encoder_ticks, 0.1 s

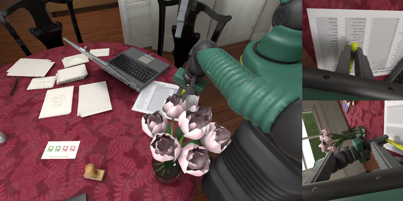R joints 103 43 23 98 29 90 -59, 241 -479 291, 58 70 -43, -20 -39 -90, 77. L joints -23 94 80 82 -101 67 146, 299 -328 62, 7 -25 -97, 60 -77 24, 11. Torso joints 662. Camera 590 65 590, -25 -61 -75, -92 40 -2
3224,2534,2308,3164,2378,3070,1375,77,1782,3117,2958,2983,895,2807,3708,11,662

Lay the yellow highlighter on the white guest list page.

3224,2534,2308,3164,2378,3071,1376,77,1766,3139,2950,2963,869,2805,3710,6,662
